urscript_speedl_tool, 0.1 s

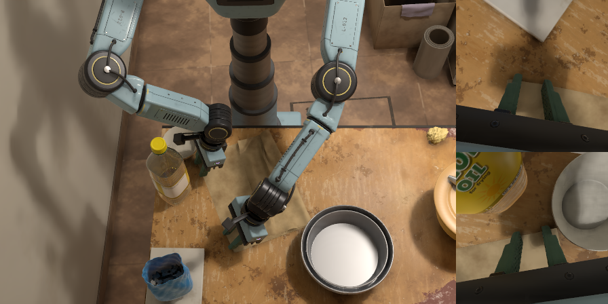R -172 1450 700, -30 95 -12, -36 0 93, 30. L -92 1448 494, -48 86 -17, -35 -1 94, 30. Camera 1468, -6 89 45, 100 7 0

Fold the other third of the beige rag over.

speedl(in_tool([-0.004, 0.001, 0.011, 0.00, 0.00, 0.00]), a=5) # right
rq_move(185) # right
speedl(in_tool([0.001, 0.003, 0.007, 0.00, 0.00, 0.00]), a=5) # left
rq_move(185) # left
